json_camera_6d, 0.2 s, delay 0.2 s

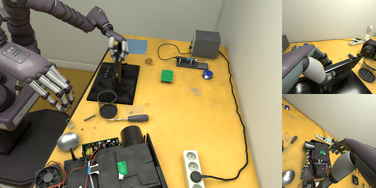R -241 6 513, -3 73 69, 98 14 -10, 114, tips 15 -24 137, 21 109 141, 4 109 141, -13 110 136, -28 111 118. L -116 -167 1015, 0 100 5, -98 -1 20, 0, tips 16 -33 139, 21 -48 140, 4 -47 139, -12 -45 136, -28 -46 121. Camera 1493, 3 -73 -69
{"right": {"position": [-0.241, 0.006, 0.513], "rotation": [0.174, -0.673, 0.719, 0.984, 0.144, -0.104], "gripper": 0.114, "thumb": [0.015, -0.024, 0.137], "index": [0.021, 0.109, 0.141], "middle": [0.004, 0.109, 0.141], "ring": [-0.013, 0.110, 0.136], "little": [-0.028, 0.111, 0.118]}, "left": {"position": [-0.116, -0.167, 1.015], "rotation": [-0.196, 0.053, -0.979, -0.981, -0.006, 0.196], "gripper": 0.000, "thumb": [0.016, -0.033, 0.139], "index": [0.021, -0.048, 0.140], "middle": [0.004, -0.047, 0.139], "ring": [-0.012, -0.045, 0.136], "little": [-0.028, -0.046, 0.121]}}

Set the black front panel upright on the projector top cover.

{"right": {"position": [-0.240, 0.006, 0.513], "rotation": [0.174, -0.673, 0.719, 0.984, 0.143, -0.105], "gripper": 0.114, "thumb": [0.015, -0.024, 0.137], "index": [0.021, 0.109, 0.141], "middle": [0.004, 0.109, 0.141], "ring": [-0.013, 0.110, 0.136], "little": [-0.028, 0.111, 0.118]}, "left": {"position": [-0.121, -0.150, 1.032], "rotation": [-0.172, 0.017, -0.985, -0.971, -0.170, 0.167], "gripper": 0.000, "thumb": [0.016, -0.055, 0.131], "index": [0.020, -0.038, 0.136], "middle": [0.005, -0.042, 0.137], "ring": [-0.012, -0.042, 0.135], "little": [-0.028, -0.046, 0.121]}}
